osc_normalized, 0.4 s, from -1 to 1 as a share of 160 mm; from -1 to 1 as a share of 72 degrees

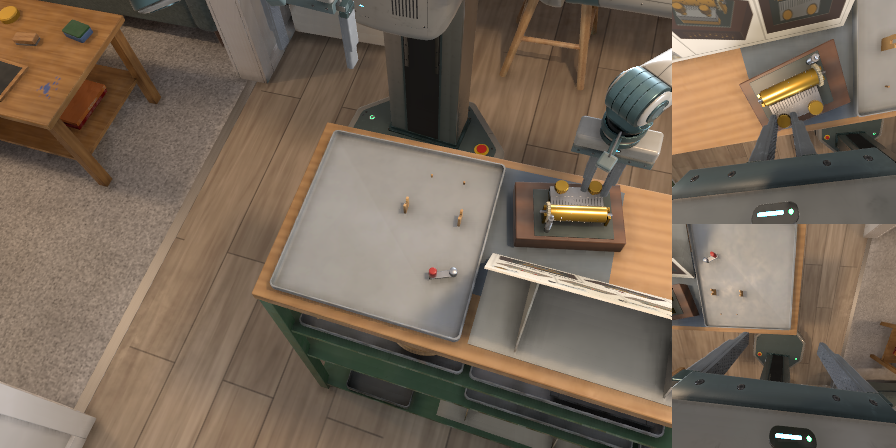R 442 11 1185, 0 0 -100, 0 -100 0, 128. L 386 534 943, 0 0 -100, 5 -100 0, 24. Camera 1069 470 1955, -37 -31 -87, -43 89 -14

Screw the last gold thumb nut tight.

[0.000, 0.000, 0.000, 0.000, 0.000, 0.000, -1.00, 0.005, 0.001, 0.000, -0.001, -0.001, -0.616, 0.69]
